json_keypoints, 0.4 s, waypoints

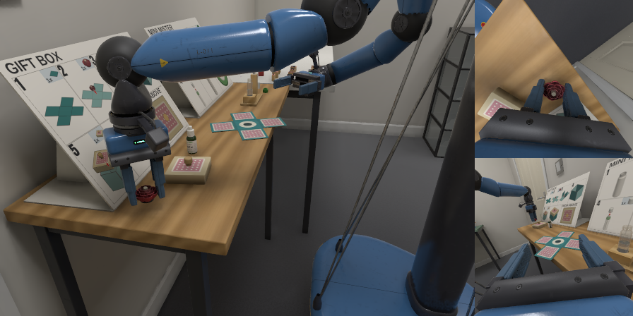R 368 -185 81, 57 82 0, 82 -57 1, 94. L 556 412 41, 0 1 -100, 76 64 0, 38. Base. Camera 276 847 354, 22 -86 -45, -97 -24 -2
{"right": {"points": [299.3, -283.9, 81.2, 321.1, -152.9, 80.7, 414.6, -218.0, 81.3]}, "left": {"points": [556.1, 411.5, 161.2, 578.3, 430.7, 41.3, 534.1, 393.5, 41.1]}, "base": [0.0, 0.0, 0.000]}

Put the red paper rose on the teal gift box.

{"left": {"points": [551.4, 402.8, 183.2, 571.7, 419.8, 63.3, 531.4, 387.0, 63.1]}, "base": [0.1, 0.0, 0.000]}
